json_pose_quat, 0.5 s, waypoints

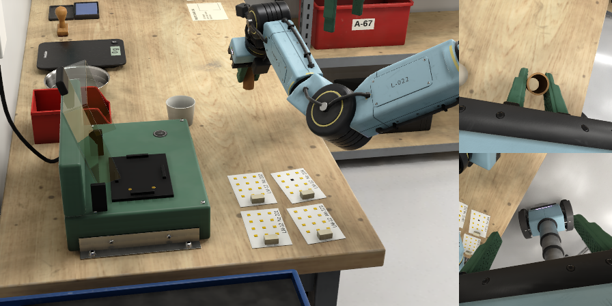R 421 23 253, 0 0 -100, 0 -100 0, 110. L 615 70 89, 45 -35 -82, -62 -78 0, 24. Camera -226 1359 789, 49 -71 -50, -82 -57 2
{"right": {"position": [0.421, 0.023, 0.253], "rotation": [0.000, -1.000, 0.000, 0.000], "gripper": 0.110}, "left": {"position": [0.615, 0.070, 0.089], "rotation": [0.097, 0.900, -0.316, 0.283], "gripper": 0.024}}

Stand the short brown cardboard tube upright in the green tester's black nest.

{"left": {"position": [0.606, 0.146, 0.162], "rotation": [0.050, 0.938, -0.170, 0.297], "gripper": 0.022}}
